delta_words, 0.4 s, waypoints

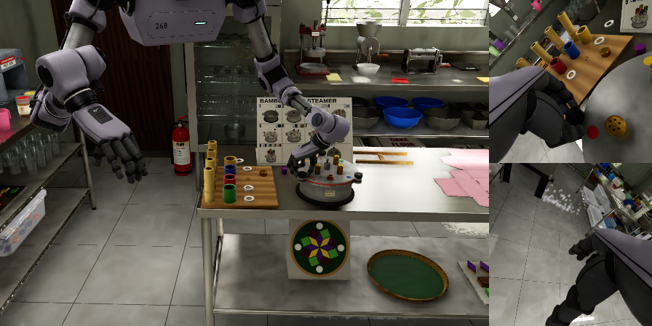R -264 392 812, 0 100 0, 89 0 -45, 96, tips 15 -12 123, 26 105 124, 5 106 125, -16 106 122, -40 102 103. L 210 687 1377, 0 100 0, 94 0 -34, 26, tips 16 -25 124, 22 -67 125, 5 -65 125, -12 -43 56, -28 -40 51. Base. Camera 806, 0 43 90, 100 0 0

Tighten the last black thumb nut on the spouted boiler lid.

R right 0t500500500i500500500r500500500 L right 0 ccw 37 open 11t499507500i501493500m500492500r500501504l500501503 B500500500
